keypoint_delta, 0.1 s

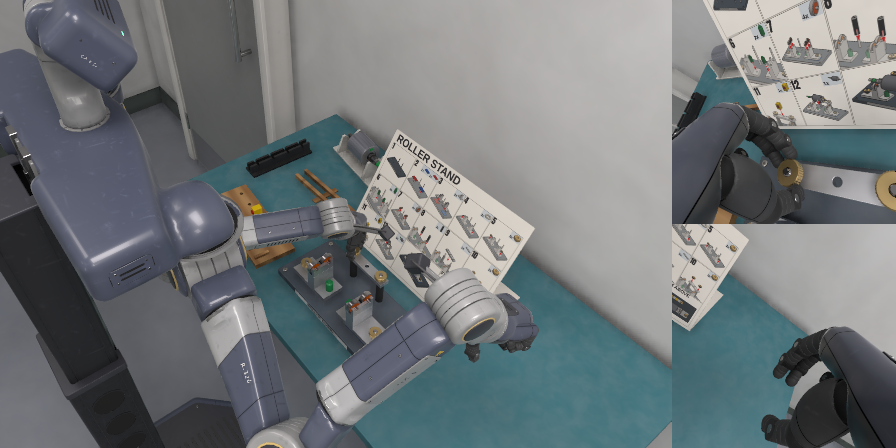R 225 762 494, 0 100 0, 79 0 61, 37, tips 15 21 124, 24 73 125, 6 73 125, -10 41 66, -22 39 60. L 42 1019 916, 0 100 0, -29 0 -96, 24, tips 15 -27 124, 24 -65 125, 6 -65 125, -10 -41 66, -21 -39 60. Base. Camera 1130, 0 71 70, 100 0 0

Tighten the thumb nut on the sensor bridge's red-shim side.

R500500500496500498504500503t500500500i500500500m501499500r500500500l500500500 L499500495500499506499499495t501493498i500504499m500504499r500500500l500500500 B500500500
